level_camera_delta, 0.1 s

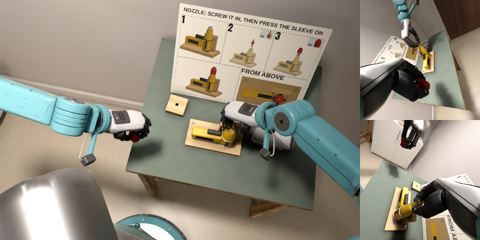R 148 816 295, 0 100 -1, -78 1 63, 9, tips 16 34 125, 24 58 125, 7 58 126. L -118 796 263, 0 100 0, -93 0 -37, 19, tips 15 -28 124, 23 -63 126, 7 -62 125. Base. Camera 975, 0 93 36, 100 0 0

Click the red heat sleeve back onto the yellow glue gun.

R501501500500531500491t501516495i498492497m499491496 L500500500500500500485t501481494i498511497m499509496 B500500500
